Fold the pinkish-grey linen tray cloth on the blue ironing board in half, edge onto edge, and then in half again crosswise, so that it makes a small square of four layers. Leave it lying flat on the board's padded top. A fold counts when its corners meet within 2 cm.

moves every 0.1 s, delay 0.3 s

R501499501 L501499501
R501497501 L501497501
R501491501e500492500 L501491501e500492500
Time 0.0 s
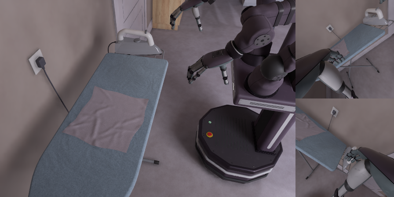C546 R547635498500600501402500520114t515476637i521609641m504609641r487610636l472611618e641572554 L557642413499600500598501480114t515524637i521391641m504391641r487390636l472389618e672578425

R501482500e500483500 L501482501e500483500
R501473500e500475500 L501473501e500475500
R501467501e500472500 L501466501e500472500
R501468501e500472500 L501467500e500472500
R501469501e500472500 L501468500e500472500
R501471501e500472500 L501471501e500472500
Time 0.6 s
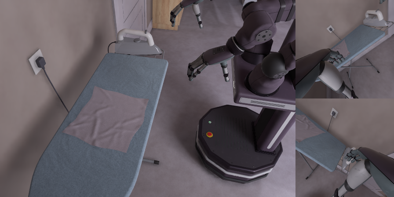C546 R547630498500600501402500520114t515476637i521609641m504609641r487610636l472611618e641568554 L557638413499600500598501480114t515524637i521391641m504391641r487390636l472389618e672574425

R501471501e500472500 L501471501e500472500
R501472501e500472500 L501472501e500472500
R501474501e500472500 L501474501e500472500
R501479501e500473500 L501479501e499472500
R501486501e500481500 L501487501e499481500
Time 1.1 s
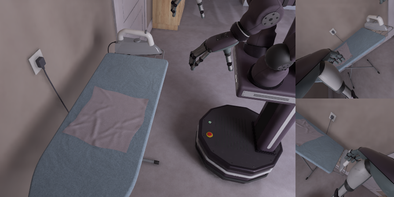C546 R547618498500600501402500520114t515476637i521609641m504609641r487610636l472611618e641557554 L557625413499600500598501480114t515524637i521391641m504391641r487390636l472389618e672562425

hold
hold
hold
L490500495t500499500r500501500l500501500
L480502489t500495502i500503501m500502500r500503500l500502501
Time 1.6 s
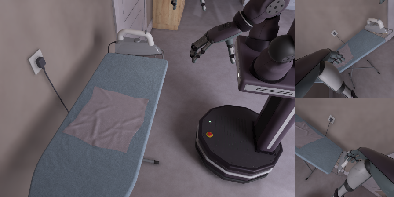C546 R547610498500600501402500520114t515476637i521609641m504609641r487610636l472611618e641547554 L557618413500600500598501480114t515524637i521391641m504391641r487390636l472389618e671553425

L468506483t500498501i500503500m500503500
L462508479t500497501i500504500m500505500r500504500l500503502
L457510477500500501500t500497501i500499500m500501500
L454511475t500489503i500501500m500501500r500504500l501504501
L450512473t500496501m500501500
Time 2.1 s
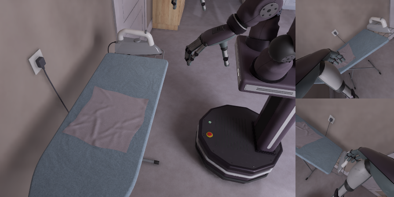C546 R547610498500600501402500520114t515476637i521609641m504609641r487610636l472611618e641547554 L550619409500600500598500480113t515521639i521394641m504393640r488393636l472391619e665551423

L448514472t500491503i500507501m500504500r500504500l500503500
L446517471t500501499i500504500m500505500r500504500l500503500
L446520471499500502500i500503499m500505500r500505500l500505500
L445521470t500503498i500502499m500505500r500504500
L446522471t500494500i500504500m500505500r500505500l500504500
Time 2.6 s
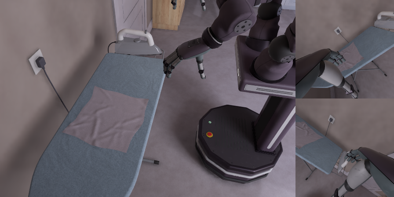C546 R547610498500600501402500520114t515476637i521609641m504609641r487610636l472611618e641547554 L530624398499600501598501480099t515511642i521398642m504397640r488399636l473397621e643550419

L447524471500500502500t500494499i500505500m500505500r500505500l500504500
L449525473t500493499i500510500m500505500r500505500l500504500
L452527474t500498499i500505500m500505500r500505500l500504500
L455528475t500497500i500505500m500505500r500505500l500504500
L459529477500500502500t500496500i500505500m500505500r500505500l500504500
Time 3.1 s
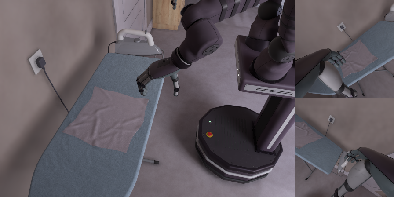C546 R546610498500600501402500520114t515476637i521609641m504609641r487610636l472611618e642547554 L505635384498600501598502480086t515507640i521407641m504406640r488408636l473405621e608558418

L463530478t500495500m500505500r500505500l500504500
L466530480t500496500i500505500m500505500r500505500l500504500
L469529483500499502500t500496500i500505500m500505500r500505500l500504500
L472529485t500496500i500505500m500505500r500505500l500504500
L476528488t500491500i500505500m500505500r500505500l500504500
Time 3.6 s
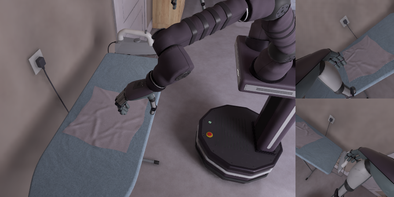C546 R546610498500600501402500520114t515476637i521609641m504609641r487610636l472611618e642547554 L489646375497600501598503480073t515501640i521414641m504414640r488415636l473411621e592570415

L480527489500500502500t500497500i500505500m500505500r500505500l500504500
L483526491t500493500i500505500m500505500r500505500l500505500
L486524492t500499500i500505500m500505500r500504500l500505500
L489523494t500493500i500505500m500505500r500505500l500505500
L491520495t500499500i500505500m500505500l500505500
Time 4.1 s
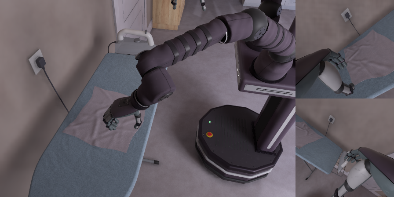C546 R546610498500600501402500520114t515476637i521609641m504609641r487610636l472611618e642547554 L478658369496600501598504480057t515494640i521422641m504422641r488423636l473418621e580585411

L493519497t500498500i500505500m500505500r500504500l500505500
L495517497500500501500t500499500l500504500
L497515498t500498500i500503500m500503500r500502500l500504500
L498512498t500497500
L499510500500500501500t500498500r500501500
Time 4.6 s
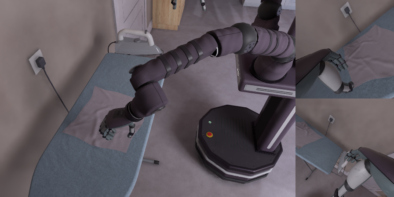C546 R547610498500600501402500520114t515476637i521609641m504609641r487610636l472611618e642547554 L473667367495600501598505480043t515489640i521431641m504430640r488430636l473426621e574596408

L500506500t500493499i500504499m500502499
Lt500497500i501500500m499500500
L501500501i500499500
hold
hold
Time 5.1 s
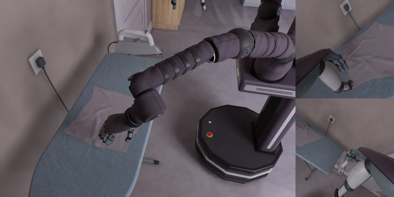C546 R546610498500600501402500520114t515476637i521609641m504609641r487610636l472611618e642547554 L472672366494600502598506480034t516483639i521435640m504433640r488432636l473429621e573600407

Lm501500500
hold
hold
L503497501
hold
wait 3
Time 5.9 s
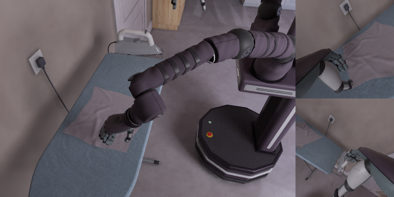C546 R546610498500600501402500520114t515476637i521609641m504609641r487610636l472611618e642547554 L472673366494600502598506480036t515483640i521433640m504433640r488432636l473430621e573600407

R501500501
R499500501500501501500
R496500501500501503500
R490500501500502505500
R485499501501503507500
R478499501501504510500
R473499501500505512500
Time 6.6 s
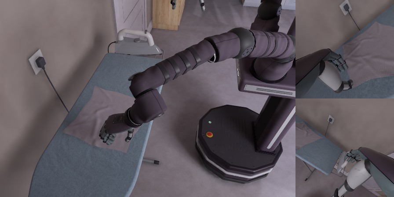C546 R545610498499600501402499521114t515476637i521609641m504609641r487610636l472611618e641547554 L472672366494600502598506480036t515483640i521433640m504433640r488432636l473430621e573599407

R468499500500505515500e487503490
R463497499499505517500e485504489
R459495496499504519500e483505487
R456494493498503521500e482506485
R454492489497501523500e481507483
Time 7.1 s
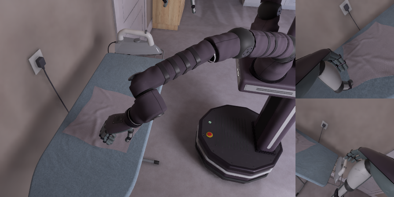C546 R534610498484599502405484526114t515476637i521609641m504609641r487610636l472611618e639548551 L472672366494600502598506480036t515483640i521433640m504433640r488432636l473430621e573599407

R453491486496499524500e481507482
R453490480495497524500e480509480
R454489474493494524500e479510479
R456489468492490523500e478512478
R459491462491487522500e477513477
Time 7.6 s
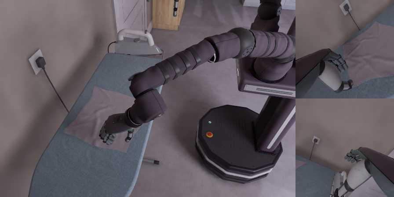C546 R512607494455589499415458530114t515476637i521609641m504610641r487610636l472611618e632550545 L472672366494600502598506480036t515483640i521433640m504433640r488432636l473430621e573599407

R464494456491484520500e477514476
R469498450491481517500
R475503446491479513500
R480509443492477509500e476520475
R486515442492476505500e477521474
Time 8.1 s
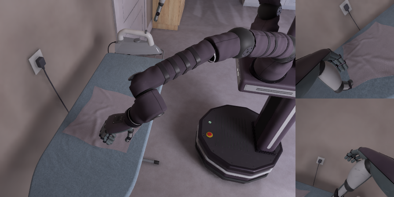C546 R493603478433571481426437524114t515476637i521609641m504610641r487610636l472611618e623555536 L472672366494600502598506480036t515483640i521433640m504433640r488432636l473430621e573599407

R492523442494475501500e477523474
R497530444495476496500e478524475
R501537447497477492500e478526476
R505542451499479489500e479526477
R508547456502481487500e480527478
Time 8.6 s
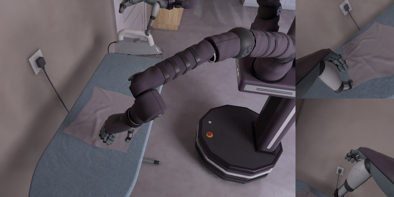C546 R486608453438562452427432506114t515476637i521609641m504610641r487610636l472611618e614562526 L472672366494600502598506480036t515483640i521433640m504433640r488432636l473430621e573599407

R509551462504484485500e481528479
R510554468506487483500e482529480
R509555474507491482500e483529480
R509554481508494482500e485528481
R508553486510497483500e486527482
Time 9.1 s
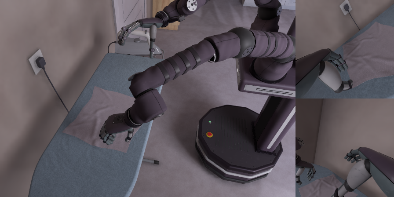C546 R489627433465571439417446484114t515476637i521609641m504610641r487610636l472611618e606572517 L472672366494600502598506480036t515483640i521433640m504433640r488432636l473430621e573599407

R506550491510500485500e488527483
R505548494511502487500e489527484
R503545498511505489500e491526485
R502540500511506490500e492524486
R501536502510507492500e493523488
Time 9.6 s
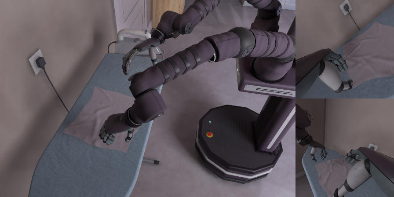C546 R494650426489585448408471472114t515476637i521609641m504610641r487610636l472611618e600583510 L472672366494600502598506480036t515483640i521433640m504433640r488432636l473430621e573599407

R500532503509507494500e493522489
R499528504508507496500e494520490
R499523504507507497500e495518491
R499519503506506498500e496516492
R499516503505505499500e496514494
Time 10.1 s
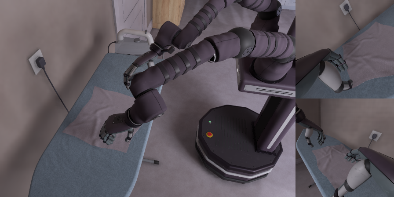C546 R495667427497592462404487477114t515476637i521609641m504610641r487610636l472611618e597592505 L472672366494600502598506480036t515483640i521433640m504433640r488432636l473430621e573599407

R499511503504504499500e497512495
R500508503503503499500e497510496
R501505502502502500500e498507497
hold
hold
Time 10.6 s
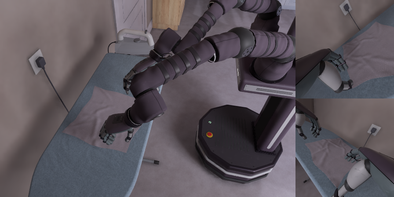C546 R493674428497595469402491484114t515476637i521609641m504610641r487610636l472611618e595597502 L472672366494600502598506480036t515483640i521433640m504433640r488432636l473430621e573599407

hold
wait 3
R502498501
R503497502
hold
hold
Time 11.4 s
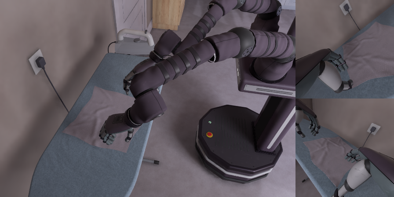C546 R493676428496596471402491485114t515476637i521609641m504610641r487610636l472611618e595598501 L472672366494600502598506480036t515483640i521433640m504433640r488432636l473430621e573599407

hold
hold
R500501500t500509502i500489500m500489500r500489500l501493503 L500501501
R499503499t500511502i500488500m500488500r500488500l501490503 L500504502
R497506497500501500500t500513501i500489500m500488500r500488500l500488501 L499508502499500499500
R495509496t500513500i500488500m500488500r500488500l500489499 L498511502
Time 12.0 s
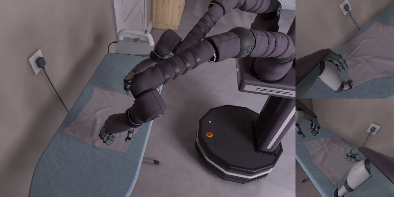C546 R494675429496596471402491485114t515476638i521609641m504609641r487609636l472611618e596597501 L472672366494600502598506480036t515483640i521433640m504433640r488432636l473430621e573599407

R495512496501501500500t500513500i500488500m500488500r500488500l500490499 L497513502
R496514497t500512500i500488500m500488500r500488500l500488500 L498514502500500499500
R498514498t500512500i500488500m500488500r500488500l500487500 L498513501500500499500
R499513499t500511500i500488500m500488500r500488500l500488500 L500512501
R500512499500500500500t500508500i500488500m500488500r500488500l500488500 L500510501499500499500
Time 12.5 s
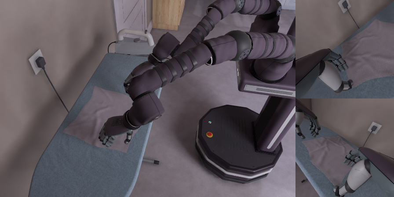C546 R492679427496596471401492486073t515499640i521586641m504587641r488587636l473590620e594602500 L471677366495600501598505480036t515483640i521433640m504433640r488432636l473430621e572602408

R500510500t500505500i500495500m500495500r500495500l500495500 L501507501
R501507500t500504500i500495500m500495500r500495500l500495500 L501504501
Rt500498500i500499500m500499500
R502500501t500503500i500493499m500496499
Rt500501500i500499500m500499500
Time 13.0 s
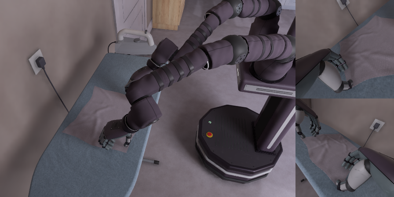C546 R491684426497596472401492486043t515513640i521571641m504571641r488571636l473573621e593608499 L470682366497600500598503480036t515483640i521433640m504433640r488432636l473430621e570606408

Rt500508499i500496499m500498499
Rt501517497i500493498m500495499
Rt500501500i500502500m500500501 L502499501
R502501500m500502501 L502501501
R502502500 L501502501
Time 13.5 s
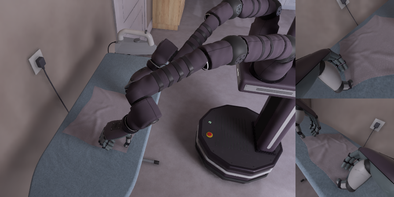C546 R491685426496596472401492486032t515518639i521565640m504567640r488568636l473571621e593609498 L470682366497600500598503480036t515483640i521433640m504433640r488432636l473430621e570606408

R502503499 L501503501
R501503500t500499500 L501503501
R502503500 L502503501
R502503500 L502503501
R502504500 L502503501
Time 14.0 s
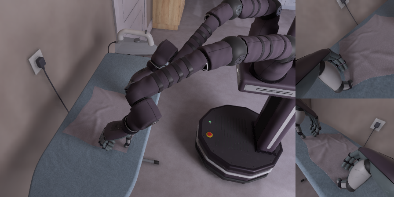C546 R491686426496596472401492486035t515517639i521568640m504568641r488568636l473571621e593609498 L470683366497600500598503480036t515483640i521433640m504433640r488432636l473430621e570607408

L501504501
Rt500499501 Lt499501500
hold
Rt500498501 L502503501
hold
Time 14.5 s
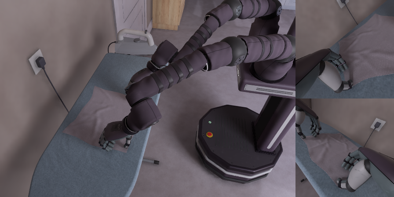C546 R491686426496596472401492486035t515517639i521568640m504568641r488568636l473571621e593610498 L470684366497600500598503480035t515483640i521433640m504433640r488432636l473430621e570607408

hold
L502503501500500500500
hold
Lt500501500
R502504500501500499500t501498500 L501503501500500499500
R501504500 L501503501500500498500
R501503501501499498500t501497500 L501503501500500498500
R501503501500499498500t501497501 L501502501500500498500
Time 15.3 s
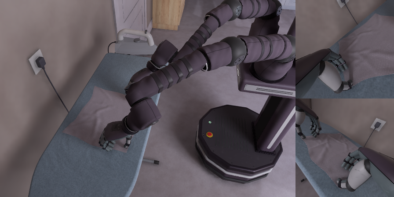C546 R491686426497596472401492486035t515517640i521568640m504568641r488568636l473571621e593611498 L470684366497600500598503480035t515483639i521433640m504433640r488432636l473430621e569608408

Lt500501501
Rt500499500r500497500l500497500 L502503501r500503500l500503500
Rt500507499i500497500m500498500r500495500l500495500 Lt500493500i500503500m500502500r500506500l500506500
Rt501515497i500493498m500496499 L502503501t501486498i500507499m500504499
R503504500t501520496i499490497m500494498l500497500 Lt501482497i500509498m500505499r500504500
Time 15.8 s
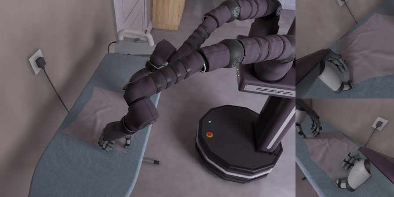C546 R490686426499596472401495485036t515516640i521568640m504567640r488568636l473571621e591613499 L470684366500600500598500480035t515483640i521433640m504433640r488432636l473430621e568610408

Rt499495501i500501501m500500501r500502500l500502500 Lt501488497m500505499r500504500l500503500
Rm500502501 Lt500497500i500504500r500505500l500505500
R502498501500500500500r500503501 L502498501m500503501r500505500l500505500
Rm500503501 Li500502501
Rt500496501 Lt500499500i500503500m500503500r500503500l500503500
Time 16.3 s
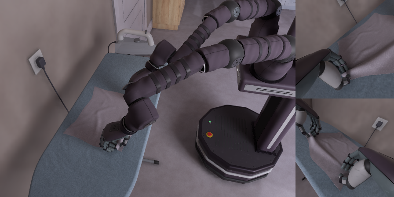C546 R490686426499596473401494485022t515526638i521562640m504563639r488564635l473567621e591613499 L470684366500600500598500480011t516467637i521441639m505439639r488440636l473437621e568610408

Rm500501501 Lt500498500i500504500m500503500r500503500l500503500
Rt500498500r499501501 Ll500503500
Rm500499500r500499500 Lm500502500r500502500l500503500
Lt499501500r500502500
Rt500501500 Lr500502500l500502500
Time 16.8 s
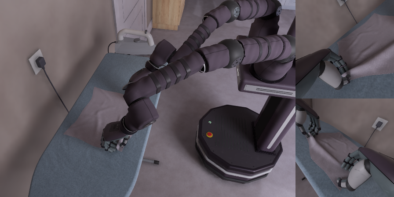C546 R490686426499596473401494485032t515518640i521565641m504566641r488567636l473568621e592613499 L470684366500600500598500480008t516467638i521445639m505443640r488446636l473443621e568610408

R502500501 Lt500496499i500503499m500502500
R502501501 L502500501t501485496i499509497m500505499
R502502501t500501500 L502501501t503475490i499514494m500508497r500501500
R502502500 L501502501t503475489i499515494m500508497r500502500l500502500
R502503500 L501502501m500506498r500503500
Lt503475489i498516493m500506498l500503500
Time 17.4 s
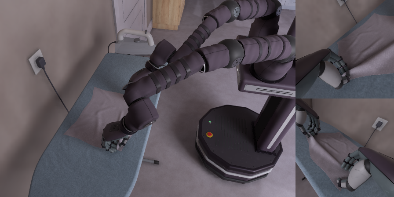C546 R490686426499596473401494485032t515518640i521565641m504565640r488566636l473568621e592613499 L470684366500600500598500480000t516462637i521449639m505447639r488449636l473446621e568610408

Rt500501500 L501503502i497517493m500506498r500502500
Lt503474489r500502500l500502500
R502502501r499499500 Lt503474488m500506497
Rt500501500 L501503501t503473488i498518492m500507497l500502500
Rt500502500m499500500 Lr500501500
